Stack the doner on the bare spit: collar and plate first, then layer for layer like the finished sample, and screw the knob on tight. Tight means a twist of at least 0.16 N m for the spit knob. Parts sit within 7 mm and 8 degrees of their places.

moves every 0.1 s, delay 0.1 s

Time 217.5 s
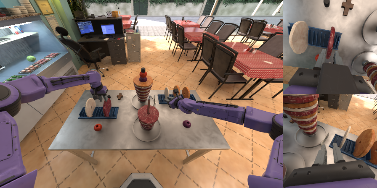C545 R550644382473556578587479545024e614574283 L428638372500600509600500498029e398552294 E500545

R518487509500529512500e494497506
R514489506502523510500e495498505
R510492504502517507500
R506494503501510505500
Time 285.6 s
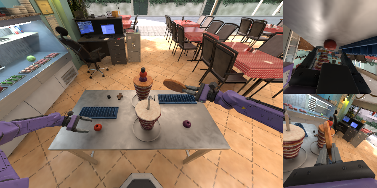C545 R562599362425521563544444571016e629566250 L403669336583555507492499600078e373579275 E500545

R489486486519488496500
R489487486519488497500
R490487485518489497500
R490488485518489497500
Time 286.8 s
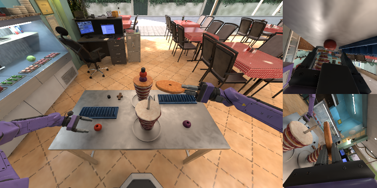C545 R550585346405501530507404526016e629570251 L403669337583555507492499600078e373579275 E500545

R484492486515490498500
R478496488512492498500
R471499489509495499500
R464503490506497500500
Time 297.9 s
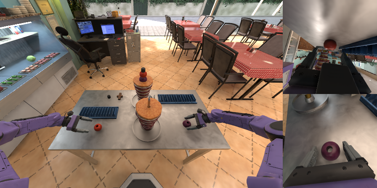C545 R587680346430570512517500598079e617581281 L403669337583555507492499600078e373579275 E500545

R500500500500500500495
R500500500500500500495
R500500500500500500495
R500500500500500500495
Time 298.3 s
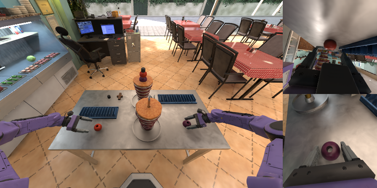C545 R587680346430570512517500598069e617581281 L403669337583555507492499600078e373579275 E500545

R500499500500500500495
R500499500500500500495
R500499500500500500495
R500500500
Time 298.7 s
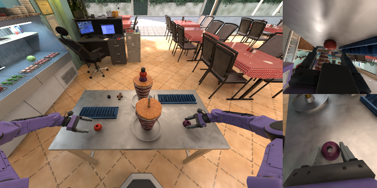C545 R587680346430570512517500598062e617581281 L403669337583555507492499600078e373579275 E500545

R500500500500500500495
hold
R500500500500500500504
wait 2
R499498499
R499496499
R500490500
R500484500
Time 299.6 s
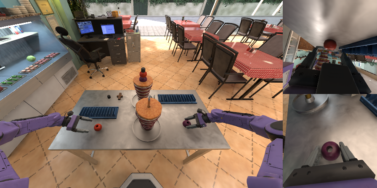C545 R587679346430570512517500598061e617580281 L403669337583555507492499600078e373579275 E500545

R499476499
R497470498
R491464498500499500500e509479484
R485459498500497500500 Le499500498
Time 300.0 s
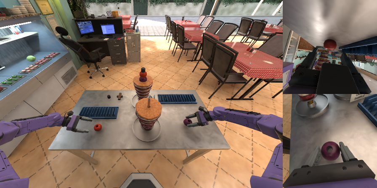C545 R587671346430571513518500598061e619575277 L403669337583555507492499600078e373579275 E500545

R479455498500496500500
R476452498500496500500
R474451497500496501500
R474450497500495501500
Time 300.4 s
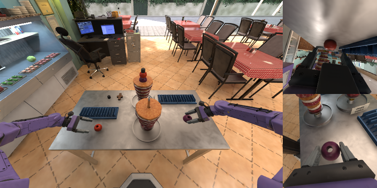C545 R580656345430571511514499599061e621567272 L403670337583555507492499600078e373580275 E500545

R474451496499495501500
R474451497499495500500
R474452498499495500500e495479493
R475451498500495500500
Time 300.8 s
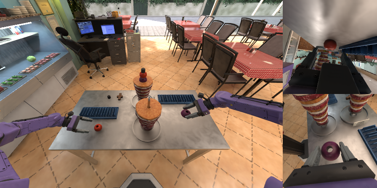C545 R572640344429570507509499600061e620558268 L403670337583555507492499600078e373580275 E500545

R475451498500495501500
R475450498500496501500
R474450498500496501500
R472450497500495500500
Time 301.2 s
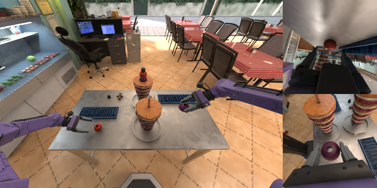C545 R561619344429570502503500600061e618549266 L403670337583555507492499600078e373579275 E500545

R471450497500495500500e489481499
R471450497500495500500
R471453497500496501500
R469457497500496501500
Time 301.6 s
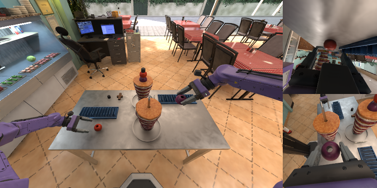C545 R550600342429571498497499600061e614541265 L403670337583555507492499600078e373580275 E500545

R465466497500496500500
R460475497500496500500
R455485497500496500500
R451492496500496501500e481491515
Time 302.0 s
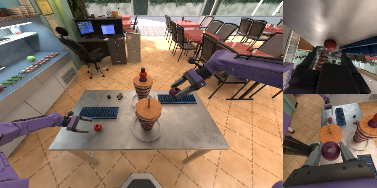C545 R537587342430571494492499600061e607534267 L403670337583555507492499600078e372579275 E500545

R451497496500497501500e480493515
R453499495500498501500e480494515
R458501496
R464502497500499500500
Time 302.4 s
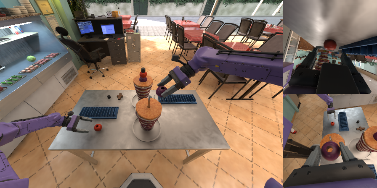C545 R519584340430571491487500599061e599531273 L403670337583555507492499600078e373579275 E500545

R471504498
R478504499
R486503499
R493501499
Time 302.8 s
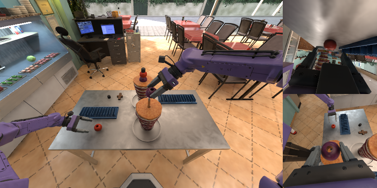C545 R507586339430571490486500599061e593529277 L403670337583555508492499600078e373579275 E500545

R497500499
hold
hold
hold
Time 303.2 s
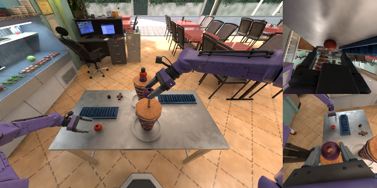C545 R505586339430571490486500599061e591529277 L403670337583555507492499600078e373579275 E500545

hold
hold
R501500500
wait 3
R501501500
R501502500
R501504499
R501507499
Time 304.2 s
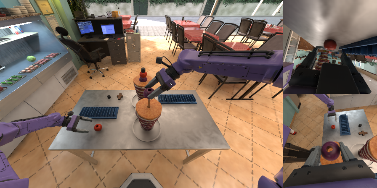C545 R506586339430571490486500599061e592529278 L403670337583555507492499600078e373579275 E500545

R502513500
R502517501
R501520501
R501521501
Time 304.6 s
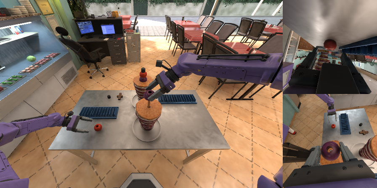C545 R506591339430571490486500599061e592530279 L403670337583555507492499600078e373579275 E500545

R500523500
R500524500
R500525500
R500527499
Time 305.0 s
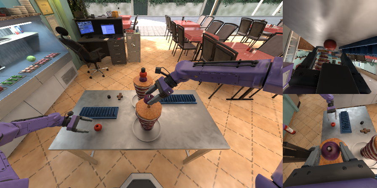C545 R506599339430570490486500599061e592532281 L403670337583555507492499600078e373579275 E500545

R500527499
R500525499e503512509
R501520499e504510507
R501514499
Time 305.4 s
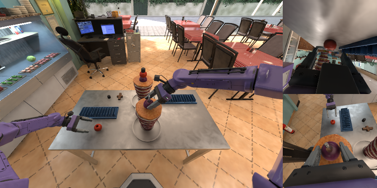C545 R506609339430571490486500599061e592536285 L403670337583555507492499600078e373579275 E500545

R501508500
R500503500
hold
hold
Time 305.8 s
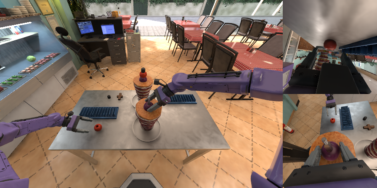C545 R506613339430571490486500599061e593538286 L403670337583555507492499600078e373580275 E500545

R500500500500500500517
hold
hold
hold
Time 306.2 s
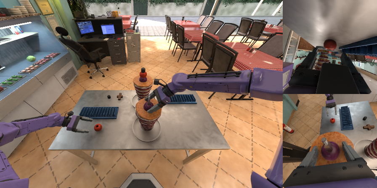C545 R506613339430571490486500599078e593538286 L403670337583555507492499600078e373580275 E500545

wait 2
R500499500
R501498500500500500505
R505496500
R511493501
R517490501500500500497
R520487501
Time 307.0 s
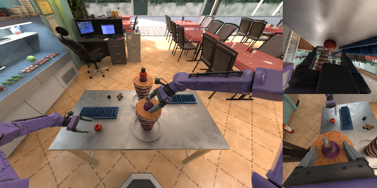C545 R508612339430571490486500599083e594537285 L403670337583555507492499600078e373580275 E500545

R522486500500500502500
R524484498500501503500
R528484495499501507500
R532483490499502510500
